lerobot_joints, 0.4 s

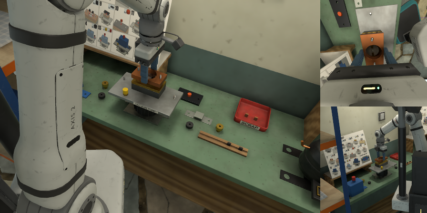R joints -65 13 111 0 56 -86, 252 410 168, 0 0 -100, -49 -87 0, 58. Torso joints 455. Base. Camera 206 -188 648, 11 68 -72, 99 -8 8
{"j1.pos": -64.9, "j2.pos": 12.6, "j3.pos": 111.4, "j4.pos": 0.1, "j5.pos": 55.7, "j6.pos": -86.0, "grip.pos": 53, "t1.pos": 455.0, "forward.pos": 0.0, "left.pos": 0.0, "turn_left.pos": 0.0}

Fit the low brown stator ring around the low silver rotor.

{"j1.pos": -64.9, "j2.pos": 13.1, "j3.pos": 112.3, "j4.pos": 0.1, "j5.pos": 54.5, "j6.pos": -85.9, "grip.pos": 44, "t1.pos": 455.1, "forward.pos": 0.1, "left.pos": 0.1, "turn_left.pos": 0.0}
